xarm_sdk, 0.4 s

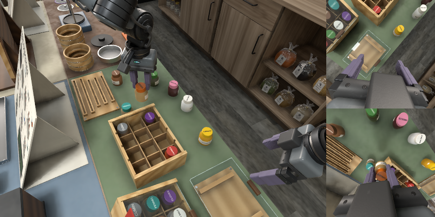R 263 -152 948, 0 0 -100, -14 99 0, 33. L 430 228 969, -11 -41 -91, -97 25 0, 94. Base. Camera 711 61 1415, -61 -19 -77, -31 95 1
right.set_servo_cartesian([262.5, -151.7, 948.3, 179.9, -0.1, -171.9])
right.set_gripper_position(295)
left.set_servo_cartesian([430.2, 228.2, 968.6, -180.0, -25.0, -104.6])
left.set_gripper_position(850)
base.move(0.0, 0.0, 0.0)

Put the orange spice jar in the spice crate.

right.set_servo_cartesian([344.0, -119.7, 948.7, 179.9, -0.3, -174.8])
right.set_gripper_position(4)
left.set_servo_cartesian([430.1, 228.3, 968.6, -180.0, -25.0, -104.6])
base.move(0.0, -0.1, 0.0)
